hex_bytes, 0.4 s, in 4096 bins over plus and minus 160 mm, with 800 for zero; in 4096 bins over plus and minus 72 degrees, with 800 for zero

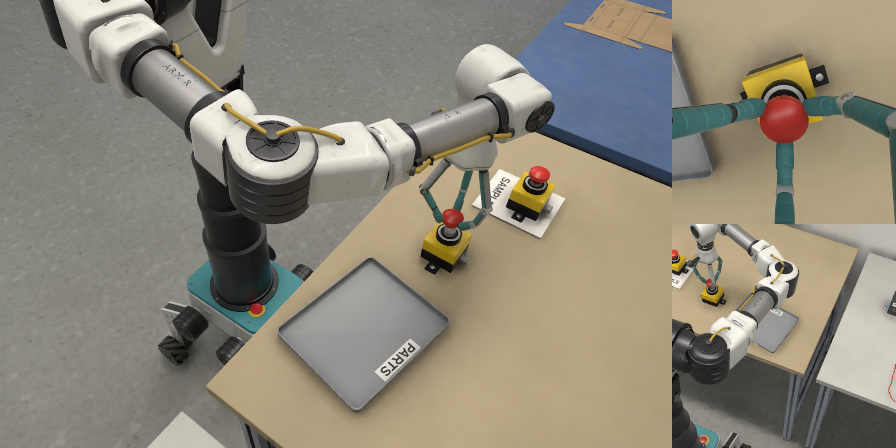R 225 719 652, 0 100 -1, 100 0 9, 33, tips 0 -23 198, 20 12 199, -19 12 199. Camera 1677, 1 75 66, 100 -2 0

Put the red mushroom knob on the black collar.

7EA80E86D8038077FFE6D800800800800800800800800800
